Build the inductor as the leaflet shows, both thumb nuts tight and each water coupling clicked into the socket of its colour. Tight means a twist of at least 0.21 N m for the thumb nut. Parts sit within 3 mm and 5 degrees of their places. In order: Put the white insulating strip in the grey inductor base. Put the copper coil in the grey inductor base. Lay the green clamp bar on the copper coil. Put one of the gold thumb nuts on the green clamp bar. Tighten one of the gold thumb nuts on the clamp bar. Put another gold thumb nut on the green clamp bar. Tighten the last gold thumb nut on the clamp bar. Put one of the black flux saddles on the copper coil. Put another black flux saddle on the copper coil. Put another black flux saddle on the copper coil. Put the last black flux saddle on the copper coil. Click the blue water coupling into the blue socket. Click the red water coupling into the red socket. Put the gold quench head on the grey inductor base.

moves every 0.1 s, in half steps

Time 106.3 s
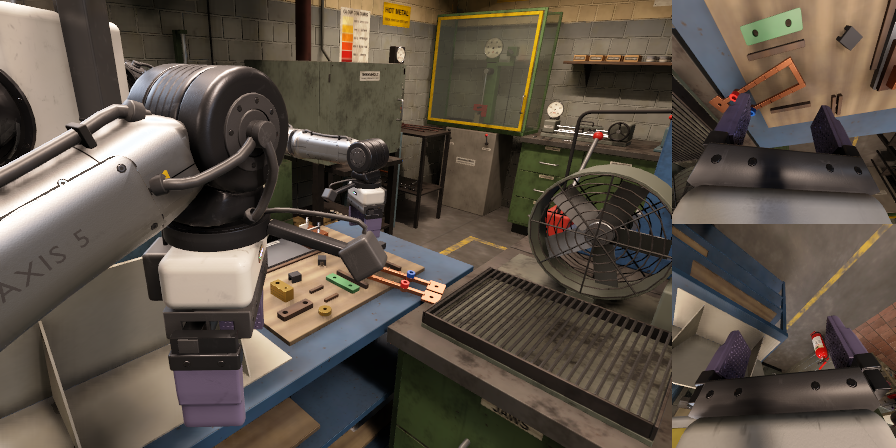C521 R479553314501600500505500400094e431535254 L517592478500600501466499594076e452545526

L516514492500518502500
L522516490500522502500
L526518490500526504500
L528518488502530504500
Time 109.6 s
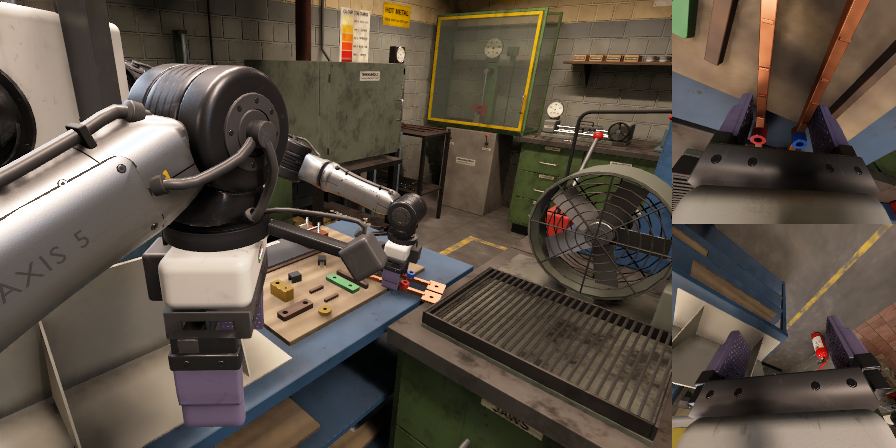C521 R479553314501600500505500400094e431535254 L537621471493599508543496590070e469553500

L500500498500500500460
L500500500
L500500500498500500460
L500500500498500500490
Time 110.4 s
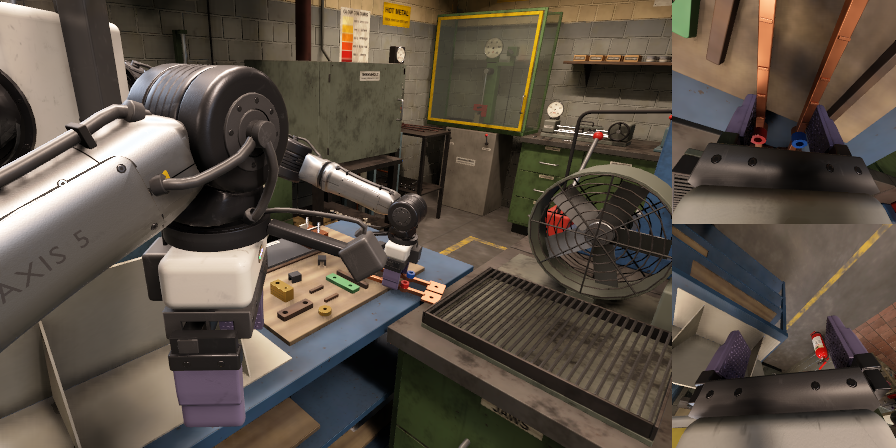C521 R479553314501600500505500400094e431535254 L537621471493599507543497590062e469553500

hold
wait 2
L500496500
L500490500
L500482500
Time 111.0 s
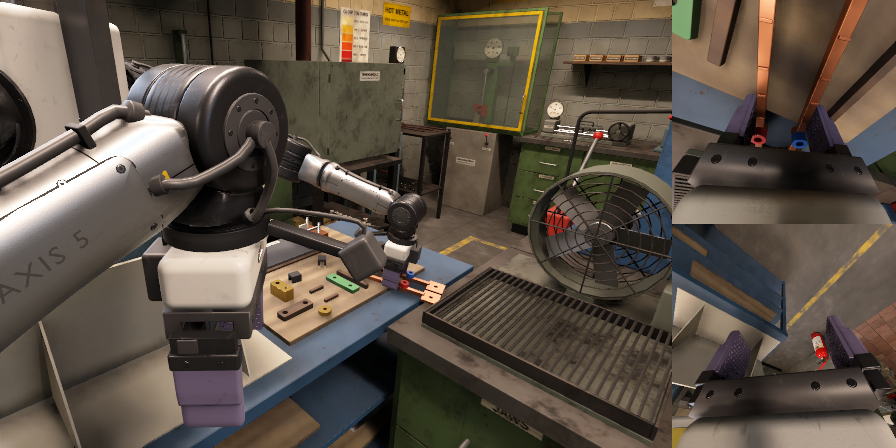C521 R479553314501600500505500400094e431535254 L537621471493599507543497590062e469553501

L502472498
L502464500498500498500
L502452500496500496500
L502442500
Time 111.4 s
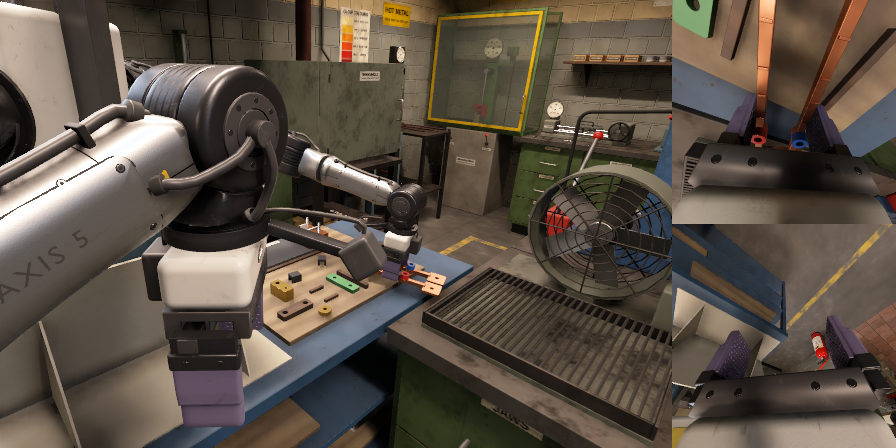C521 R479553314501600500505500400094e431535254 L537614471494600506543497590062e469551504

L502438498496498496500
L498444500496496496500
L492450506498496496500
L484458512498492498500
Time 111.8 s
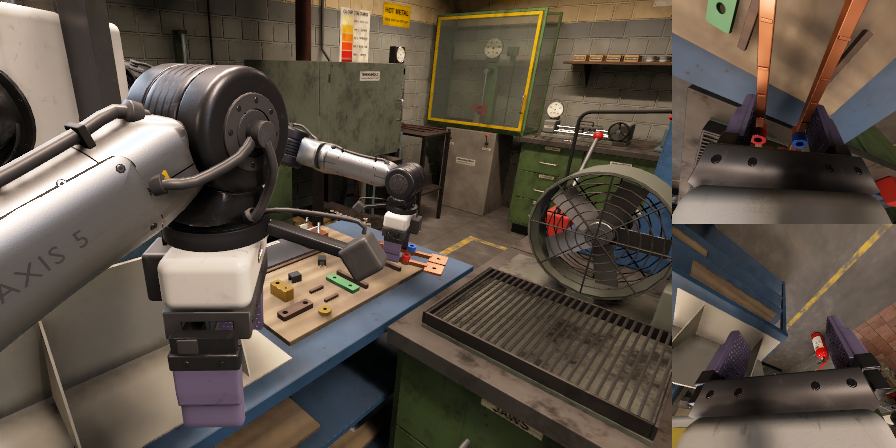C521 R479553314501600500505500400094e431535254 L536602471496600504541498591062e467546509

L476468516498488498500
L470480518498484498500
L464488520498482498500e470492538
L460496522498480500500
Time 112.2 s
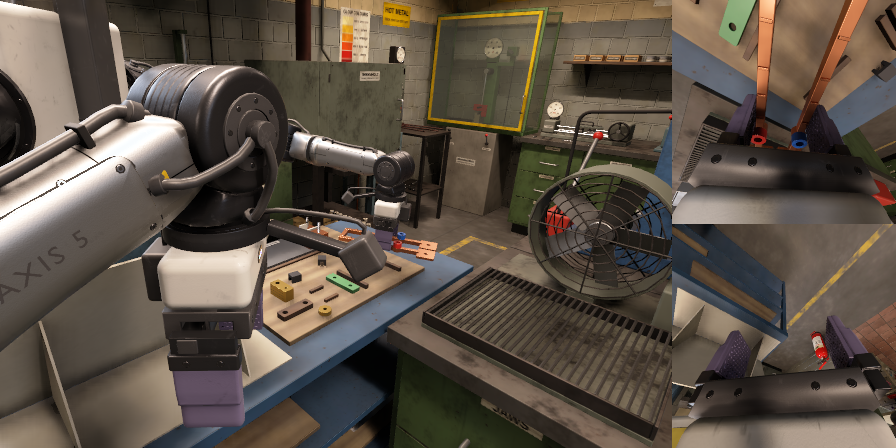C521 R479553314501600500505500400094e430535254 L529598475498600502530498595062e462545516

L456500523500480500500
L454498523500478500500
L456494523498478498500
L458496526498480500500
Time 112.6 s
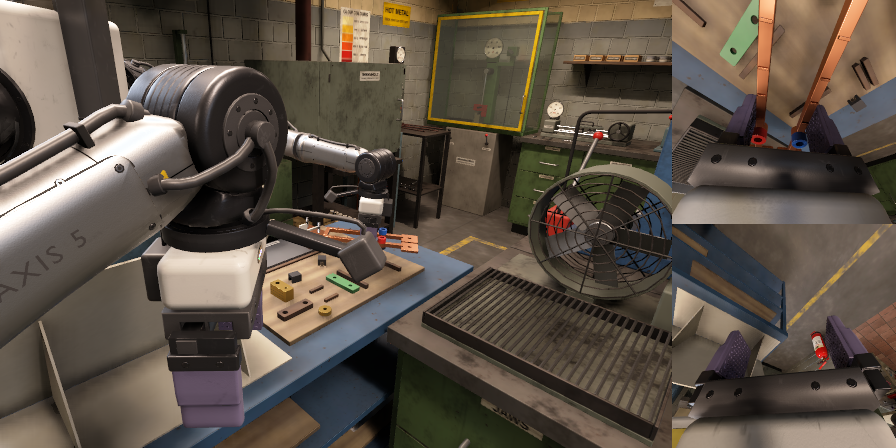C521 R479553314501600500505500400094e430535254 L519598480498600501514499599062e453545525

L456496527500480500500
L456496525500478500500
L456496525500478498500
L456498523500478498500
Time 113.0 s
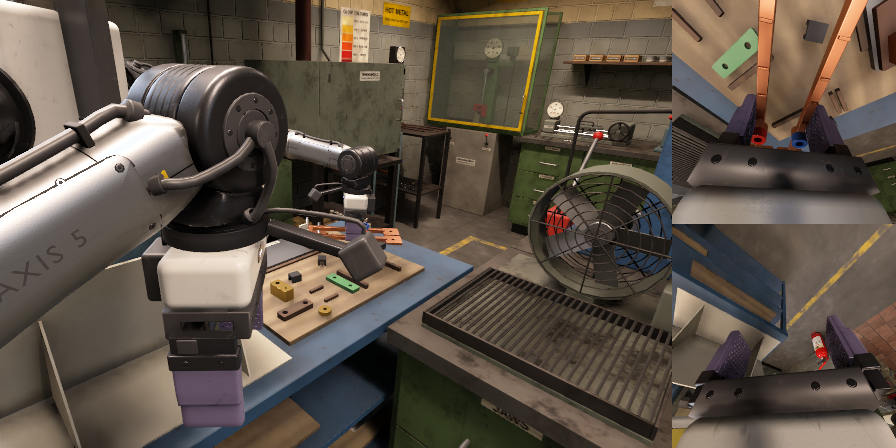C521 R479553314501600500505500400094e430535254 L509597485498600501498499600062e444544532

L456500523500478500500
L458500524500480500500
L460496526500480498500
L458494526500478498500
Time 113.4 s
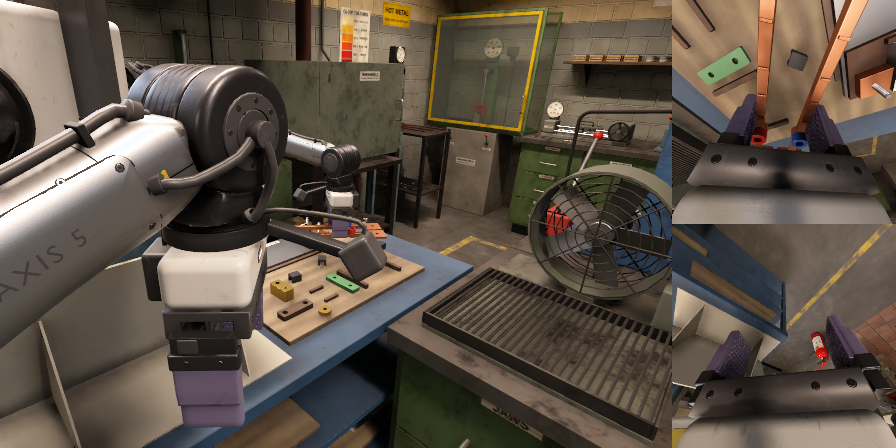C521 R479553314501600500505500400094e430535254 L500598491498600501482499598062e435542538

L458494526500478500500
L456496525500478500500
L458496526500480498500
L456498523500480500500
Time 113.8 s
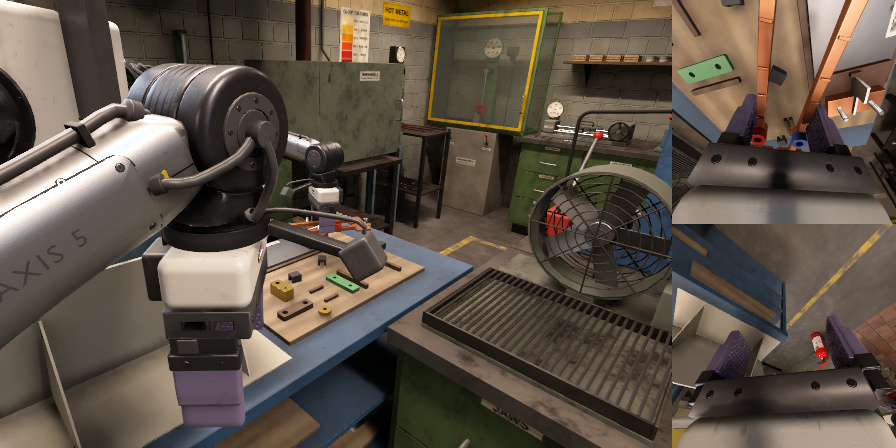C521 R479553314501600500505500400094e430535254 L490597496499600500465499594062e426538543

L456498523500478500500
L458496524500478498500
L460494526500478498500
L458494526500478500500
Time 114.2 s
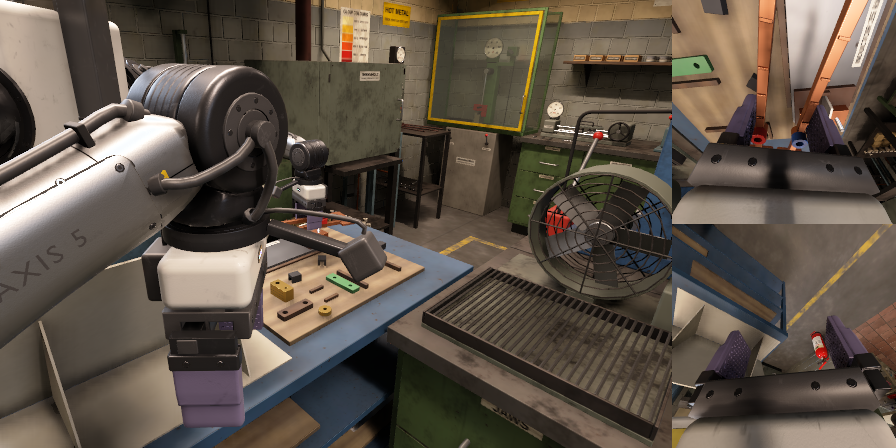C521 R479553314501600500505500400094e430535254 L481597501500600500450500587062e416533547

L458494524500480500500
L456496521500480500500
L458496522500480498500
L464496520500484498500
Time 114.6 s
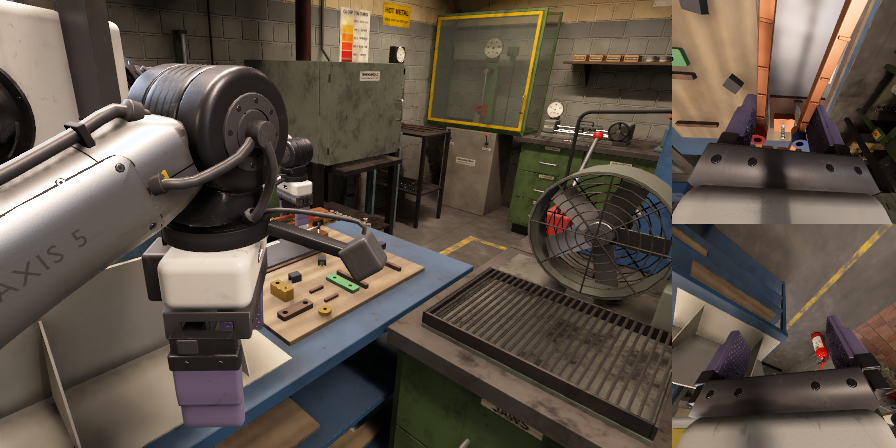C521 R479553314501600500505500400094e430535254 L471597506500600500437500578062e407526550

L472498518500486500500
L480504514502490500500
L486510510502492500500
L490516506500494500500
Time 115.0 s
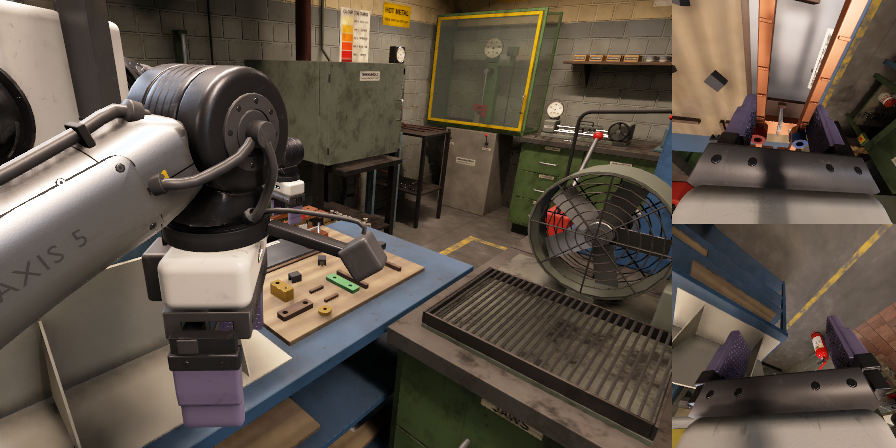C521 R479553314501600500505500400094e430535254 L467598509500600500431500572062e403522551

L494520504
L498516502
L502508500
hold
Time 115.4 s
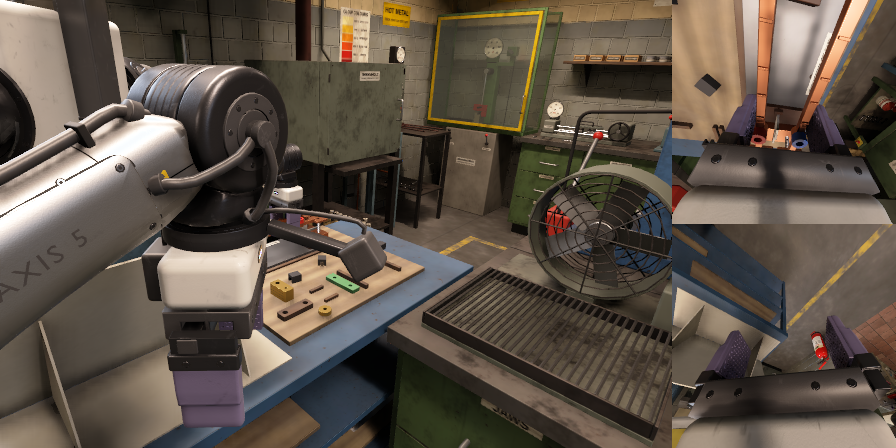C521 R479553314501600500505500400094e430535254 L466602509500600500430500571062e403523551

hold
hold
L502498502
L502500502
L504502502
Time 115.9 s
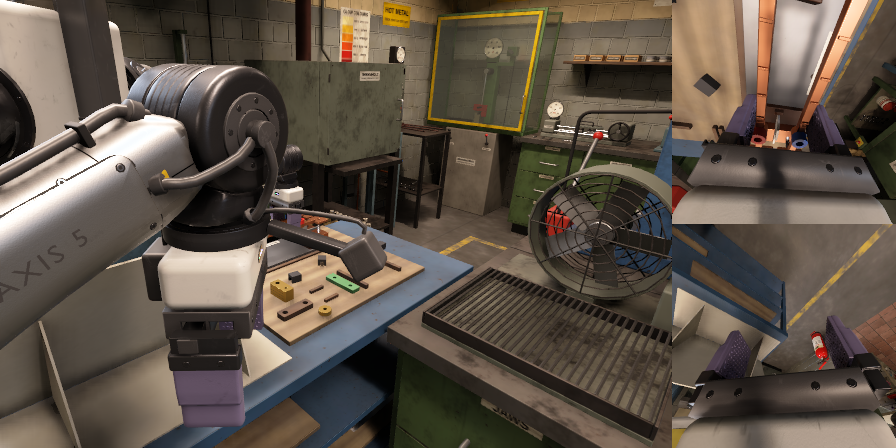C521 R479553314501600500505500400094e430535254 L466603509500600500430500571062e403524551

L504504500502500498500
L502504500
L500504500
L500504502
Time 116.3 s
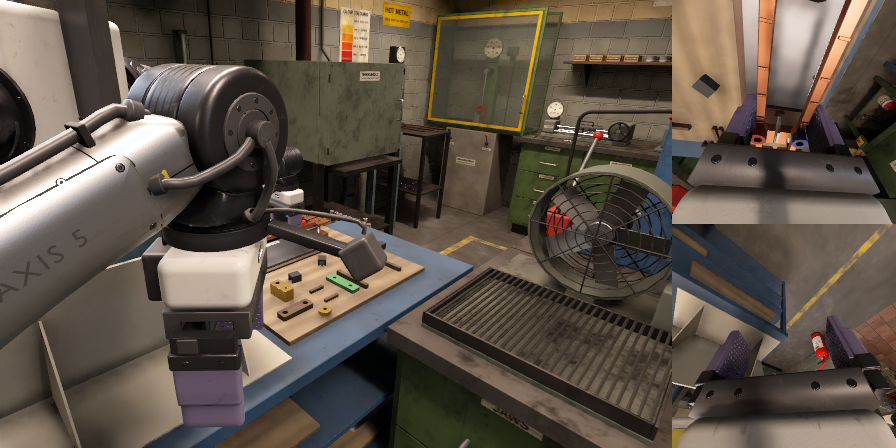C521 R479553314501600500505500400094e430535254 L466604509501600501430500571062e404525550

L500504500
L500502500
L502500500
hold
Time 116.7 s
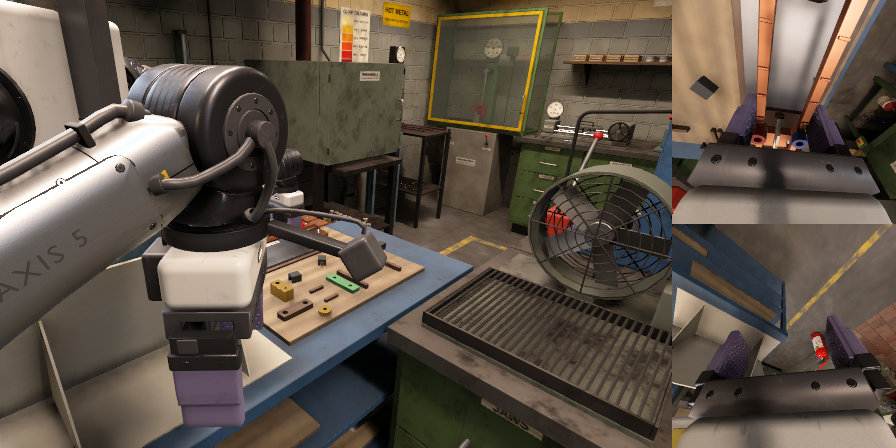C521 R479553314501600500505500400094e430535254 L466606509501600501430500571062e404525550

L502498500
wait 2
L502498500
L502500500
L500506500500502500500
L500510500
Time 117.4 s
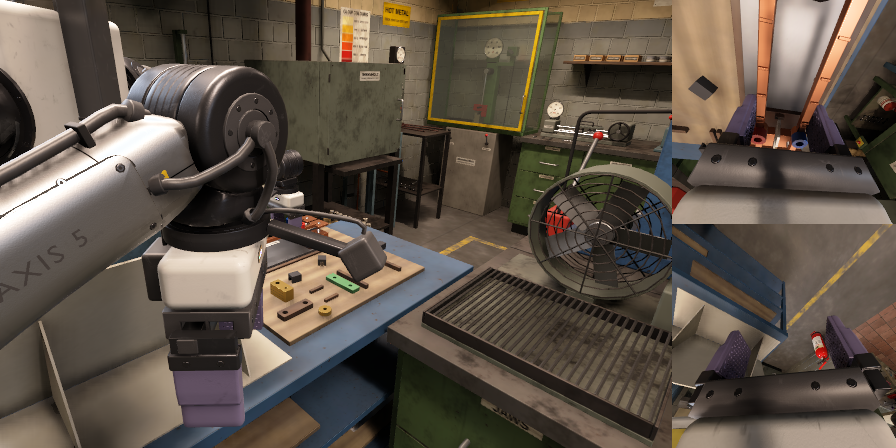C521 R479553314501600500505500400094e430535254 L466607509500600501430500571062e405526550

L500510500
L500508500
L500510500
L500510502
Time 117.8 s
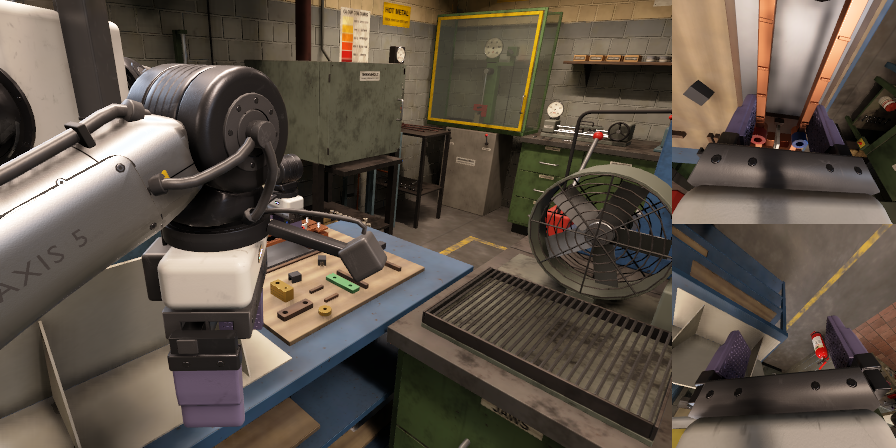C521 R479553314501600500505500400094e430535254 L466609509500600501430500571062e405527550

L500510502
L502506502
L502504502
hold
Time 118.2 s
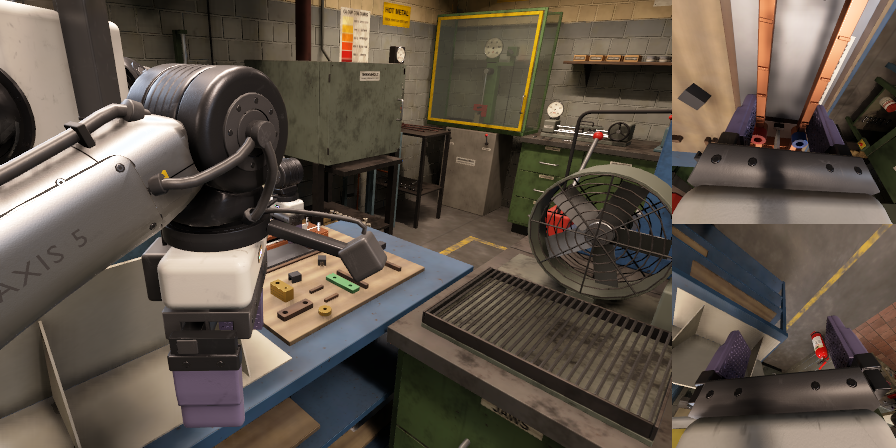C521 R479553314501600500505500400094e430535254 L466612510500600500430500571062e406528550

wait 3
L500502500500500500514
L500502500500500500510
hold
hold
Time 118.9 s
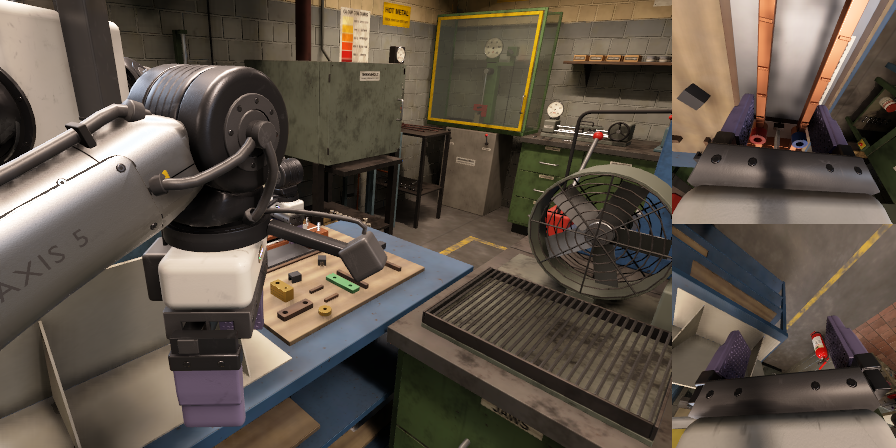C521 R479553314501600500505500400094e430535254 L466612510500600501430500571072e406528550

hold
hold
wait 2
L500494500
L500488502
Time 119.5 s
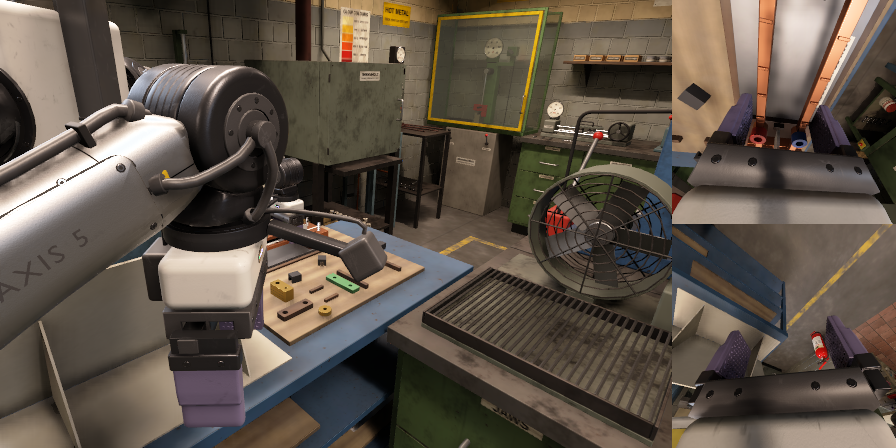C521 R479553314501600500505500400094e430535254 L466611510500600501430500571072e406528550

L502478502
L502470500
L500462500
L500458498500502500460
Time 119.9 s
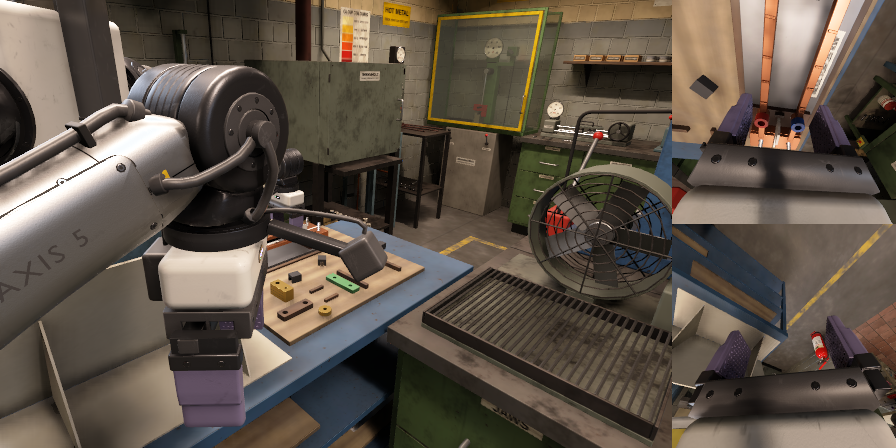C521 R479553314501600500505500400094e430535254 L467604510500600501430500572072e404525550

L504466494500508500460
L510480490500512500460
L514492486500516502463
L518500482500520500500
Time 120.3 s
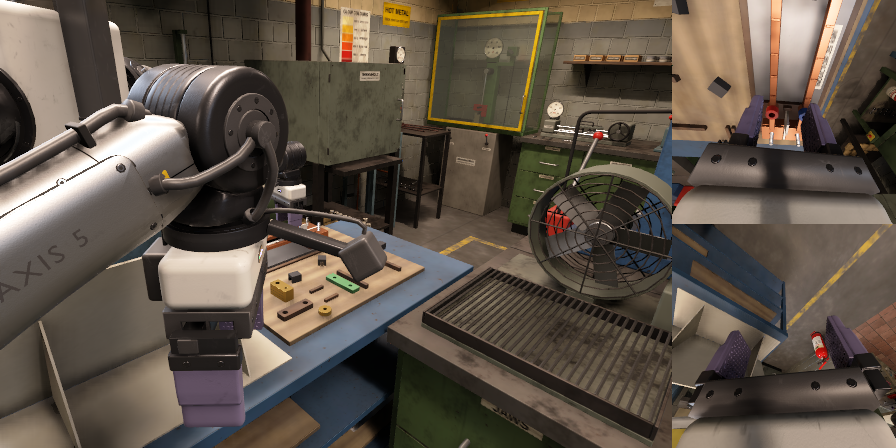C521 R479553314501600500505500400094e430535254 L469600507500600501438499578044e405525550

L522504478500526500500
L524506474500530500500e530520494
L524508470500532500500
L524506468500534500500
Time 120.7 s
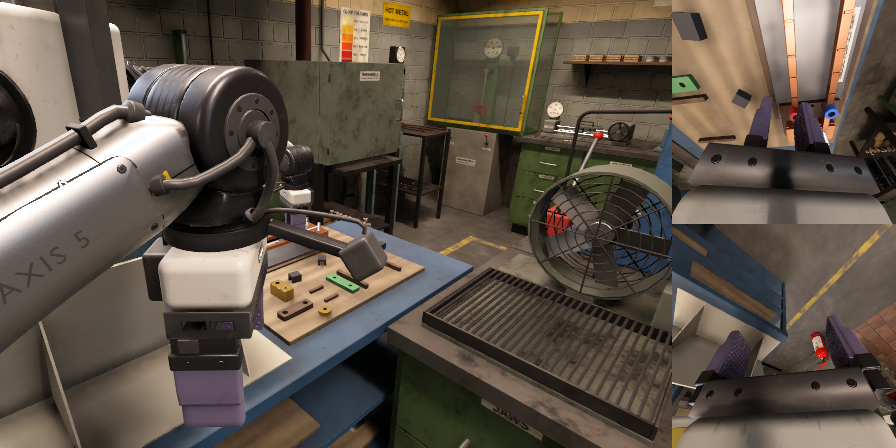C521 R479553314501600500505500400094e431535254 L474601501500600501457500591030e411530549

L524508466500534500500
L524508468500534500500
L526508468500536500500
L526508468500534500500
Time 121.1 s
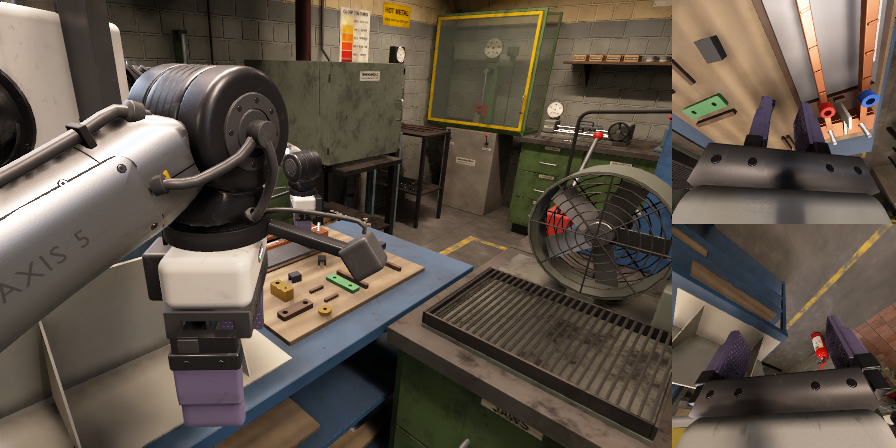C521 R479553314501600500505500400094e431535254 L479603495500600501483499599030e418535546

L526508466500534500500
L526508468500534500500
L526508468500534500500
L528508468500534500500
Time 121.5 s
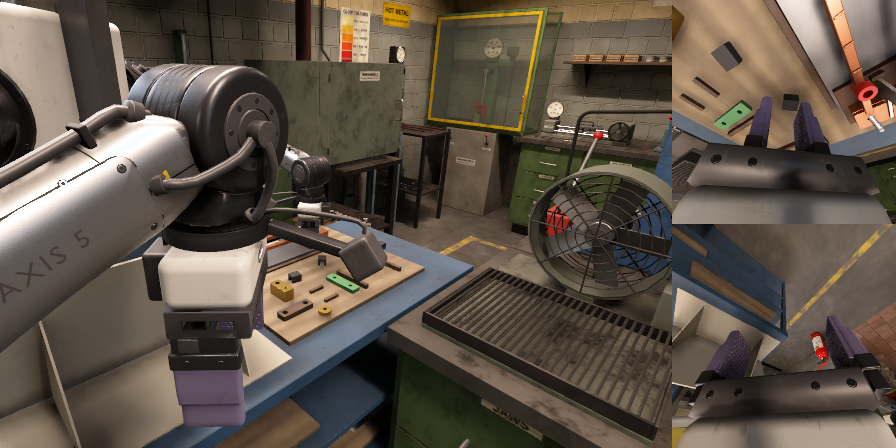C521 R479553314501600500505500400094e431535254 L485605488500600500509499600030e426541542

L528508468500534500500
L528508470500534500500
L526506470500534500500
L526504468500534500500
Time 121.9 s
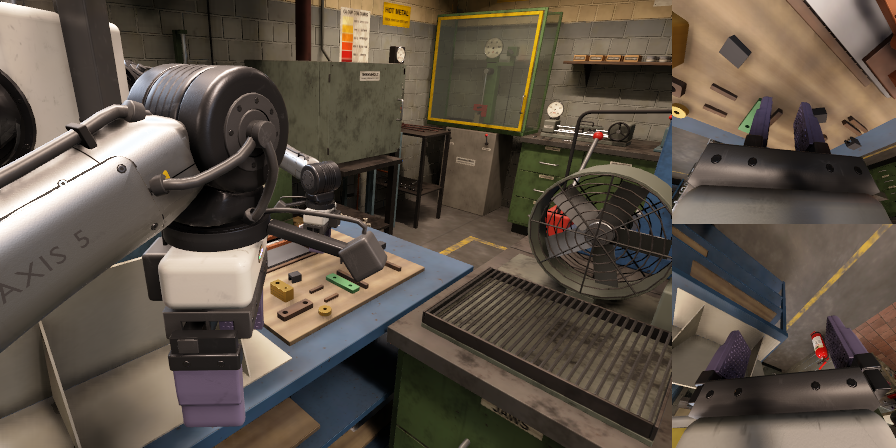C521 R479553314501600500505500400094e431535254 L491607481500600500534500594030e434545538

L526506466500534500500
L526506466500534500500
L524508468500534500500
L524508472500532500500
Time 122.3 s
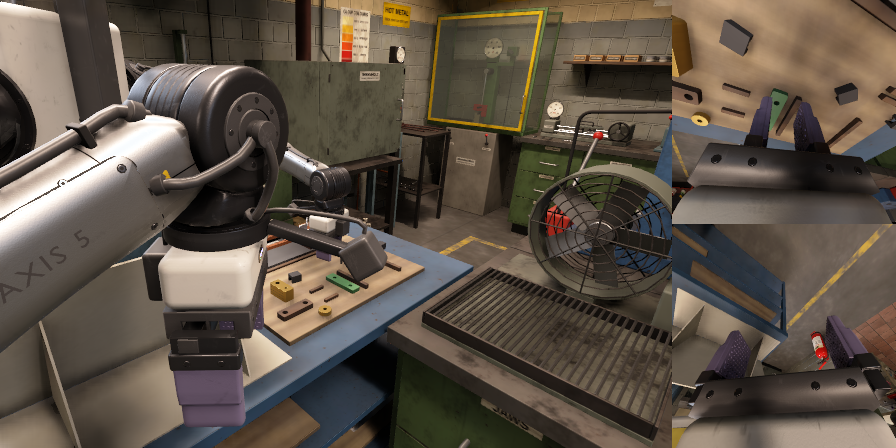C521 R479553314501600500505500400094e431535254 L497608474500600500557500582030e441548532

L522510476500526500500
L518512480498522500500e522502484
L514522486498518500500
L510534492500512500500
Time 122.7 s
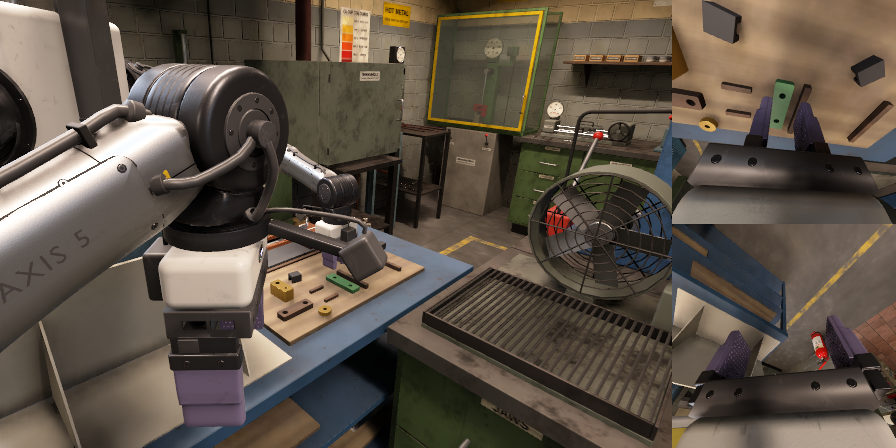C521 R479553314501600500505500400094e431535254 L501612470500600500569500572030e446549529

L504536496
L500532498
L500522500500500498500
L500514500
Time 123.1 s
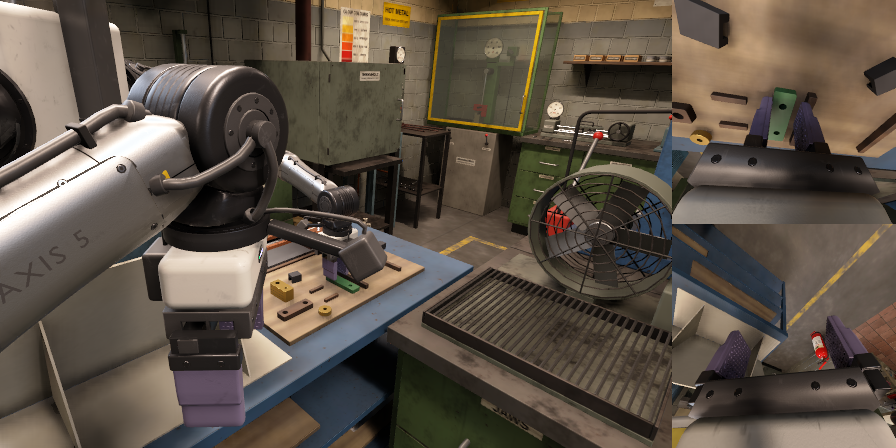C521 R479553314501600500505500400094e431535254 L501618470500600500570500571030e446552527

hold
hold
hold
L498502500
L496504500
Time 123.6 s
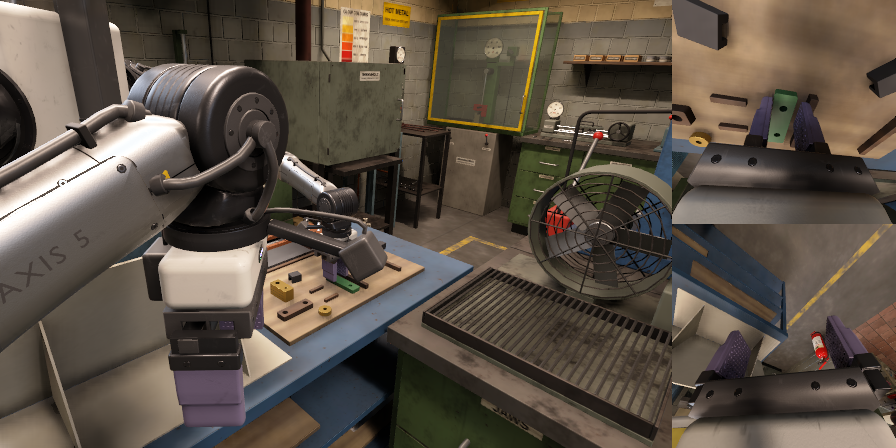C521 R479553314501600500505500400094e431535254 L501619470500600500570500571030e446553527

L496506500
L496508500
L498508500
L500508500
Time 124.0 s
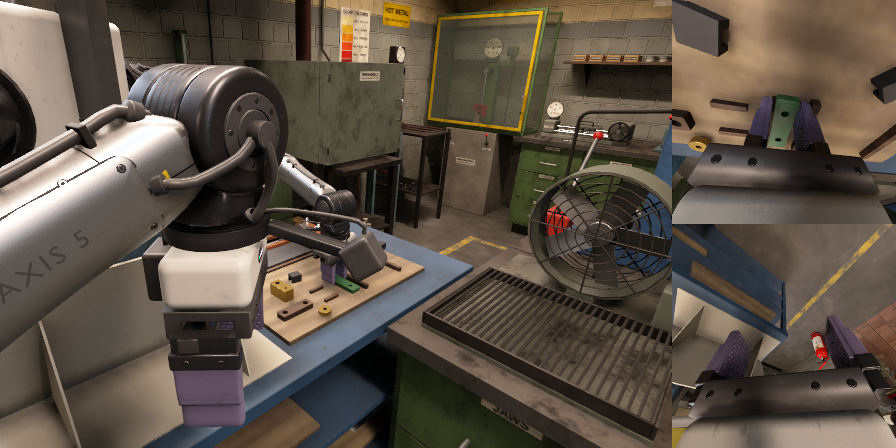C521 R479553314501600500505500400094e431535254 L500621470500600500570500571030e446553527

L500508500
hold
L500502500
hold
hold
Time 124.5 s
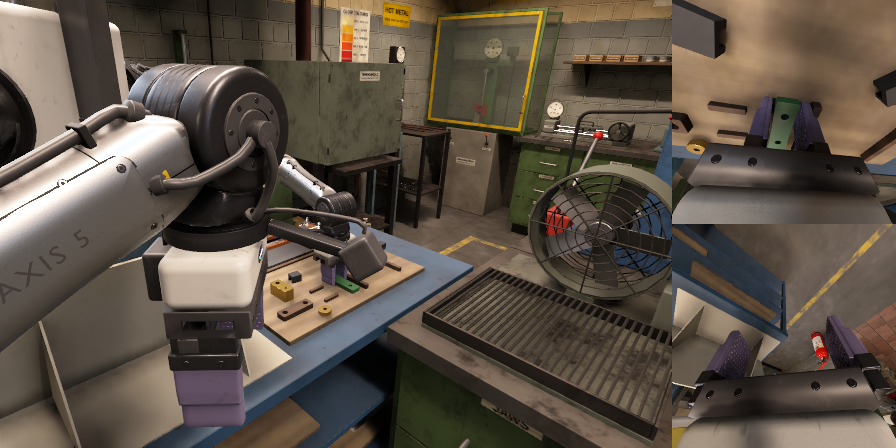C521 R479553314501600500505500400094e431535254 L500622470500600500570500571030e446554526

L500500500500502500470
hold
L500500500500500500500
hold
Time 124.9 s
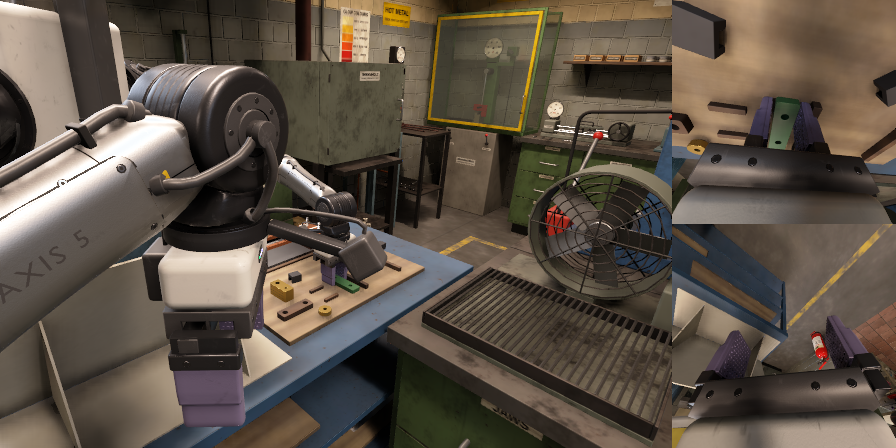C521 R479553314501600500505500400094e431535254 L500622470500600500571500571026e446554526

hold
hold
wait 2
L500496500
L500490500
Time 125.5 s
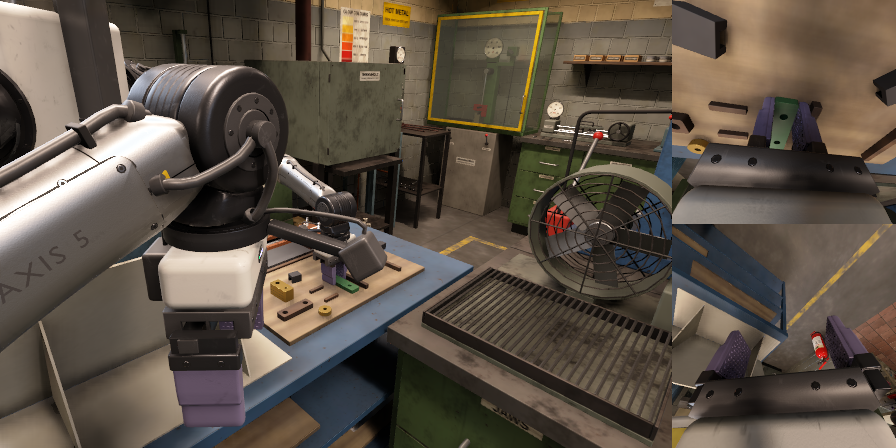C521 R479553314501600500505500400094e431535254 L500621470500600500571500571025e446554526

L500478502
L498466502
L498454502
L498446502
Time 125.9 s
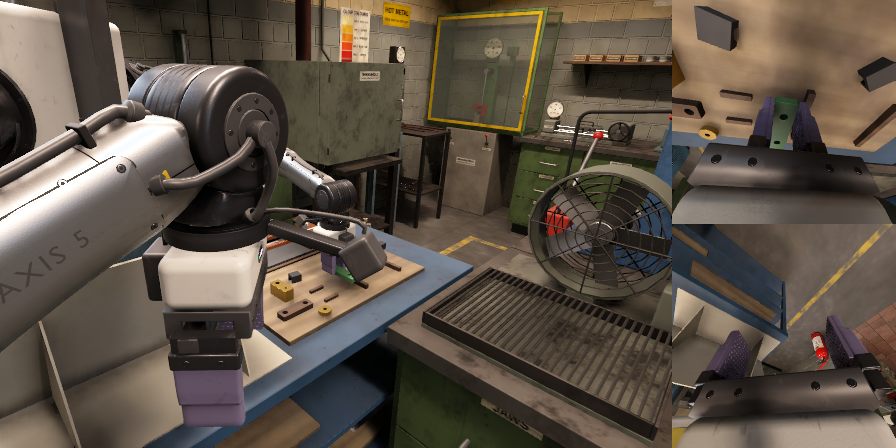C521 R479553314501600500505500400094e431535254 L499613470500600500571500571025e445551528

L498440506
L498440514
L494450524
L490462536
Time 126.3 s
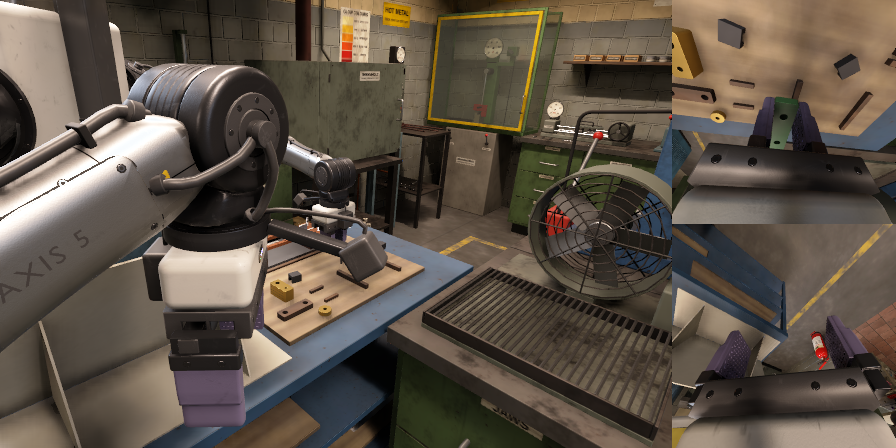C521 R479553314501600500505500400094e431535254 L498601474500600500571500571025e444545532

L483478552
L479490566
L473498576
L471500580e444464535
